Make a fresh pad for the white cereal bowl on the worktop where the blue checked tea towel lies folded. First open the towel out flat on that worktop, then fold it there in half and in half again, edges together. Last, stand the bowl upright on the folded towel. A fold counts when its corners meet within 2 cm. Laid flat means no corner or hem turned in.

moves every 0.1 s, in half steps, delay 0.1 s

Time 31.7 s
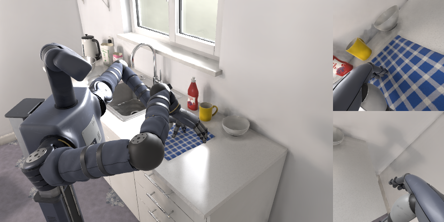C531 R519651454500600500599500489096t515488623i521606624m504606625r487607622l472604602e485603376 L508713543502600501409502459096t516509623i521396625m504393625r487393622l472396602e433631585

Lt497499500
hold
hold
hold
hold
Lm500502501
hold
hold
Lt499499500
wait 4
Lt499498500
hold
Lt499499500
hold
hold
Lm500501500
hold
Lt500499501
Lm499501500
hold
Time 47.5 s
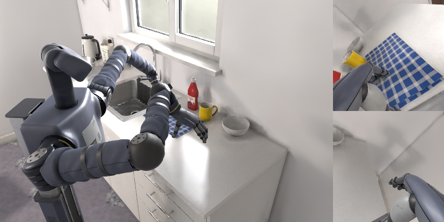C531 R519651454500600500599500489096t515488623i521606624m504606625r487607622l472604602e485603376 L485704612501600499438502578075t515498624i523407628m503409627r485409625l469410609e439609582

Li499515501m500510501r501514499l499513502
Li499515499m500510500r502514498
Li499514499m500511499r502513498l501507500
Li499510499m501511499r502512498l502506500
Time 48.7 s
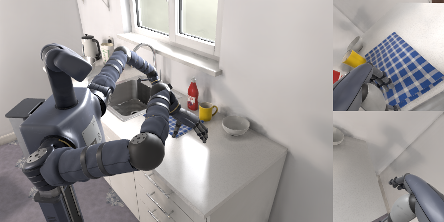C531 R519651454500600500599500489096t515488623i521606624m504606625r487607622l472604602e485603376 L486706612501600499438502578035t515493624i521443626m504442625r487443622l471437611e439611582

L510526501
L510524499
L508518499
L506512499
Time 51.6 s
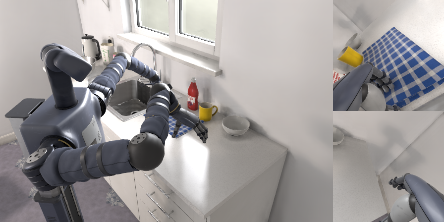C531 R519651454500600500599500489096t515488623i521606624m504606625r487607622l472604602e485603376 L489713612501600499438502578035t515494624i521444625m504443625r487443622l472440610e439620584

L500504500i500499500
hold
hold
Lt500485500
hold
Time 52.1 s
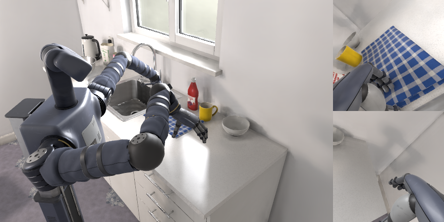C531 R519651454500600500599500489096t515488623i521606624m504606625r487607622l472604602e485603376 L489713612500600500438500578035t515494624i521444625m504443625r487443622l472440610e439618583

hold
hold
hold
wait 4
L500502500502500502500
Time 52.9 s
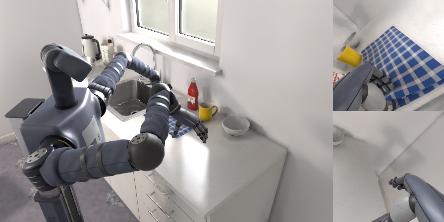C531 R519651454500600500599500489096t515488623i521606624m504606625r487607622l472604602e485603376 L489713612500600500438500578021t515480625i521444625m504443625r487443622l472440610e439618583

L500502500505500503500
hold
hold
hold
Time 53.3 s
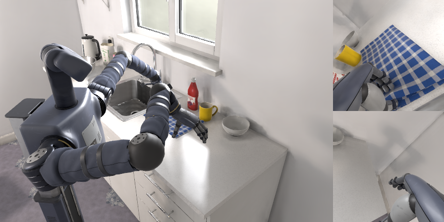C531 R519651454500600500599500489096t515488623i521606624m504606625r487607622l472604602e485603376 L489713612499600502438497578021t515480625i521444625m504443625r487443622l472440610e440617583

Lt500490500
Lt500488500
hold
hold
hold
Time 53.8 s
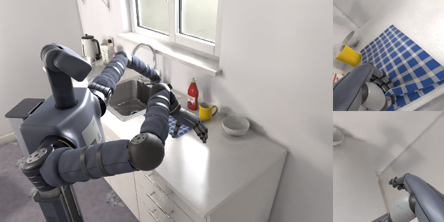C531 R519651454500600500599500489096t515488623i521606624m504606625r487607622l472604602e485603376 L489713612499600502438497578010t515469625i521444625m504443625r487443622l472440610e440617583

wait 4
Lt500494499i500504500m500504500r500505500l500507499
L500500502
Lt500494500i500505500m500505500r500505500l501506500
Lt500495500i500505500m500505500r500506500l501505500
Lt500494500i500506499m500505500r500506500l500505500
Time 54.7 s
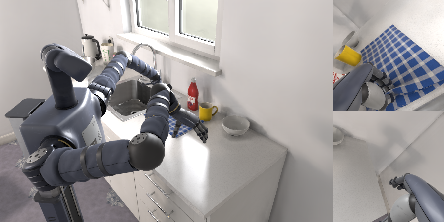C531 R519651454500600500599500489096t515488623i521606624m504606625r487607622l472604602e485603376 L489713612498600502438497578004t515465625i521446626m504446625r487447622l472447609e440617583

Lt500496499i500506498m500506499
Lt501489497i499506498m501503499
Lt502476491i498512495m501506496
Lt504464484i497518492m501509495
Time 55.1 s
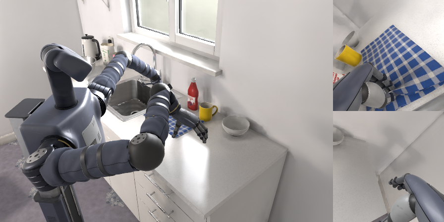C531 R519651454500600500599500489096t515488623i521606624m504606625r487607622l472604602e485603376 L490712612499600502438497578001t515466625i522449626m504450626r487453622l472451609e440617583

Lt505462481i498520490m501510494
L498500500
L498494500i496520491
L500484500498500498500t505464482
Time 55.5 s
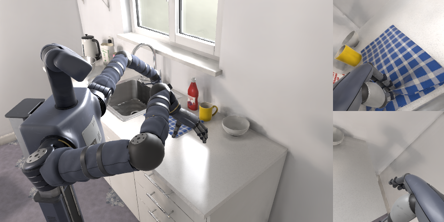C531 R519651454500600500599500489096t515488623i521606624m504606625r487607622l472604602e485603376 L489712612498600502438497578000t515463625i522449626m505449626r487453622l472451609e440617583

L500474498i497521490
L498466498498500498500
L500462498498500498500t504463482
L501462496498500498500
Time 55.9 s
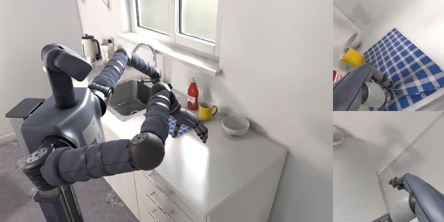C531 R519651454500600500599500489096t515488623i521606624m504606625r487607622l472604602e485603376 L489707612500600501438499578000t515463625i522449626m505449625r487453622l472451609e440613582

L505464495
L505466495
L507464491
L506464489
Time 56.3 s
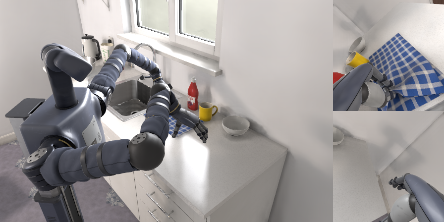C531 R519651454500600500599500489096t515488623i521606624m504606625r487607622l472604602e485603376 L490699611500600500438500578000t515463625i522448626m505449626r487453622l472451609e440607581

L506466489
L506470489e508474487
L507474491
L505482491
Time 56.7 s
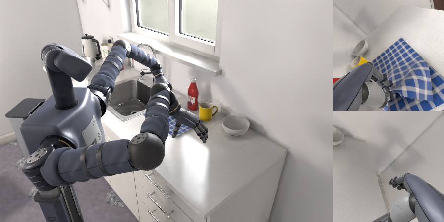C531 R519651454500600500599500489096t515488623i521606624m504606625r487607622l472604602e485603376 L492692609500600500438500578000t515463625i522448626m505449626r487453622l472451609e441600578

L503488493
L501494496
hold
hold
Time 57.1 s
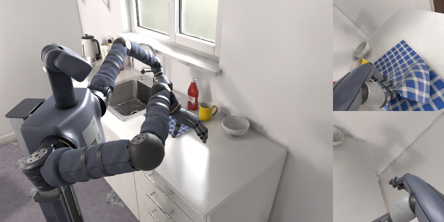C531 R519651454500600500599500489096t515488623i521606624m504606625r487607622l472604602e485603376 L493689607500600500438500578000t515463625i522448626m505449626r487453622l472451609e441598577

hold
L501488496
L503474492
L506456487
L511444480
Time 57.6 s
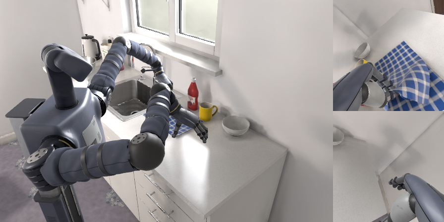C531 R519651454500600500599500489096t515488623i521606624m504606625r487607622l472604602e485603376 L493686606500600500438500578000t515463625i522448626m505449626r487453622l472451609e441596576

L516434473
L518432471
L522436469500500502500
L525440466503500504500
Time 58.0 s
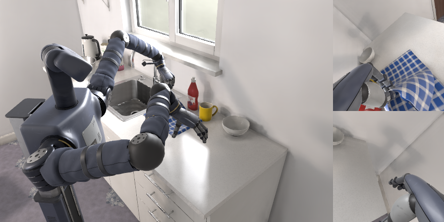C531 R519651454500600500599500489096t515488623i521606624m504606625r487607622l472604602e485603376 L496673601500600500438500578000t515463625i522448626m505449626r487453622l472451609e441586571

L529444461505500505500
L534446455507500505500
L537448448507500505500e510460460
L539452446507500505500e500470470
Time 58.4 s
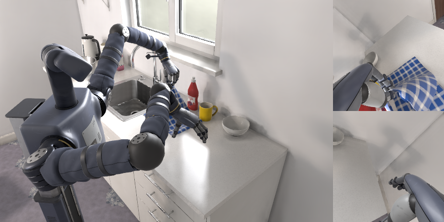C531 R519651454500600500599500489096t515488623i521606624m504606625r487607622l472604602e485603376 L503660593497600504438495578000t515463625i522448626m505449626r487453622l472451609e443577562

L541456446507500505500e495478480
L543460445507500505500e498484484
L547464447507500505500e506488485
L549468446507500505500e512494486
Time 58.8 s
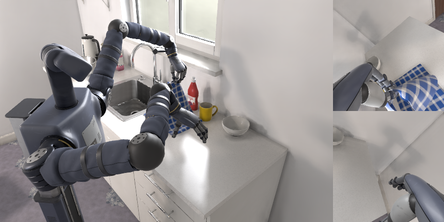C531 R519651454500600500599500489096t515488623i521606624m504606625r487607622l472604602e485603376 L512650581493599509438488578000t515463625i522448626m505449626r487453622l472451609e443571557

L548472442507500505500e516496488
L548478438507500507500e518498487
L547486437509500505500e525500488
L547496437509500505500e529504488
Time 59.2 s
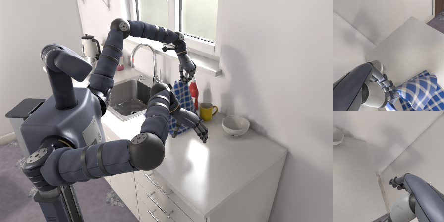C531 R519651454500600500599500489096t515488623i521606624m504606625r487607622l472604602e485603376 L523644569487598515439480577000t515463625i522448626m505449626r487453622l472451609e447570554

L547498437507500505500e534508487
L548498438507500505500e538510486
L548498438507500505500e540512486
L548498438507500505500e544514483
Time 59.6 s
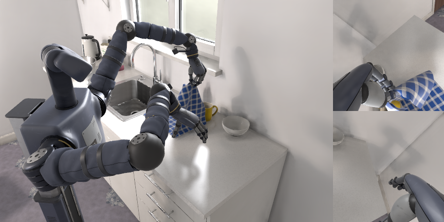C531 R519651454500600500599500489096t515488623i521606624m504606625r487607622l472604602e485603376 L533644555483596521440473575000t515463625i522448626m505449626r487453622l472451609e455571550

L548502440507500505500e548516481
L546508441507500505500e549520479
L544518441507500505500e549524479
L540524444507500505500e549528479
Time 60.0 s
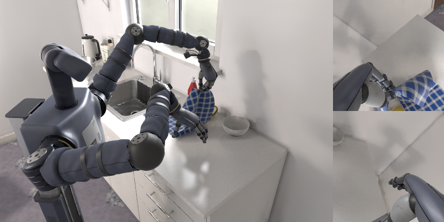C531 R519651454500600500599500489096t515488623i521606624m504606625r487607622l472604602e485603376 L544644542479594526442466574000t515463625i522448626m505449626r487453622l472451609e466575546

L541530446507500505500e550532481
L540534444507500505500e550540485
L542536443507500503500e551550487
L545538445e549558489
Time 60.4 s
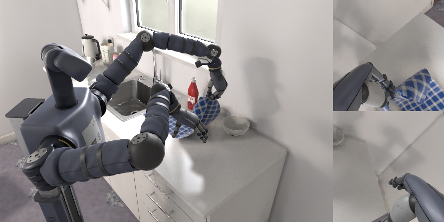C531 R519651454500600500599500489096t515488623i521606624m504606625r487607622l472604602e485603376 L553651530474591532443459572000t515463625i522448626m505449626r487453622l472451609e477583542

L541544448e547562489
L535548452e541562490
L529544463e533556493
L520534473e526546496
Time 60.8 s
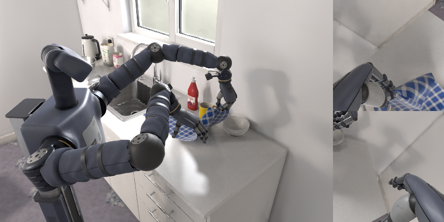C531 R519651454500600500599500489096t515488623i521606624m504606625r487607622l472604602e485603376 L562660518473591533444458571000t515463625i522448626m505449625r487453622l472451609e488596539

L514524482e516534498
L508516489e510522499
Le504510499
hold
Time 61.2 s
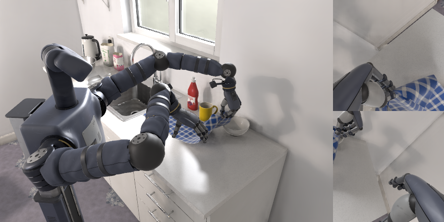C531 R519651454500600500599500489096t515488623i521606624m504606625r487607622l472604602e485603376 L566666514474591533443458571000t515463625i522448626m505449625r487453622l472451609e492604538

hold
hold
hold
hold
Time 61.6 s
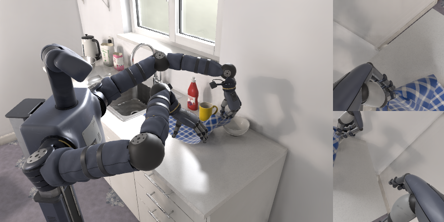C531 R519651454500600500599500489096t515488623i521606624m504606625r487607622l472604602e485603376 L566666514474591533443458571000t515463625i522448626m505449625r487453622l472451609e492604538

hold
hold
hold
hold
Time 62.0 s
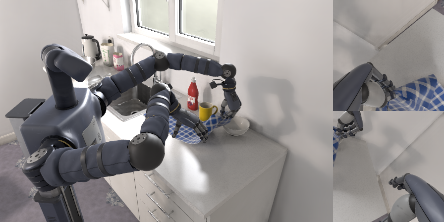C531 R519651454500600500599500489096t515488623i521606624m504606625r487607622l472604602e485603376 L566666514474591533443458571000t515463625i522448626m505449625r487453622l472451609e492604538

L501508496
L501510494
hold
hold
hold
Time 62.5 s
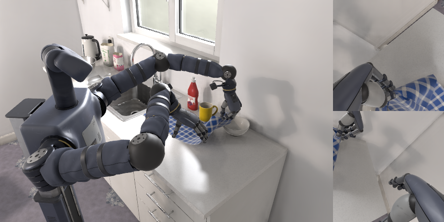C531 R519651454500600500599500489096t515488623i521606624m504606625r487607622l472604602e485603376 L566668513474591533443458571000t515463625i522448626m505449625r487453622l472451609e492605538

hold
hold
hold
hold
